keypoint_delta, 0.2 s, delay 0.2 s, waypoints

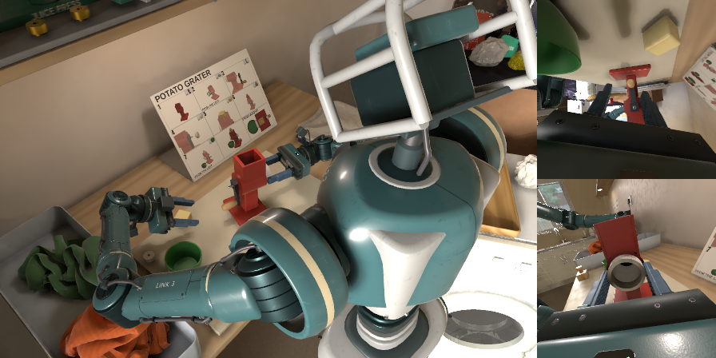R -11 796 862, -86 1 -51, -51 -1 86, 58. L -211 827 735, 72 56 40, -28 -30 91, 50. Base. Camera 1753, 0 69 72, 100 0 0

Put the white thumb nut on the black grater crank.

R499501499493497512507498490 L480478479436593446372584440 B500500499
